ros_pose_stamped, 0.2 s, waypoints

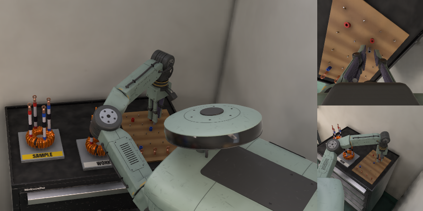R 567 -447 44, 0 0 -100, -18 -98 0, 22. Base. Camera -288 1022 1244, 41 -72 -56, -83 -56 10
pose: {position: {x: 0.5665, y: -0.4474, z: 0.0442}, orientation: {x: 0.996, y: -0.089, z: 0.001, w: 0.001}}
gripper: {position: 0.0216}
base: {forward: 0.0000, left: 0.0000, turn_left: 0.000}

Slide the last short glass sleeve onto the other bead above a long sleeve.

pose: {position: {x: 0.5665, y: -0.4474, z: 0.0303}, orientation: {x: 0.996, y: -0.090, z: 0.001, w: 0.002}}
base: {forward: 0.0001, left: 0.0002, turn_left: 0.000}
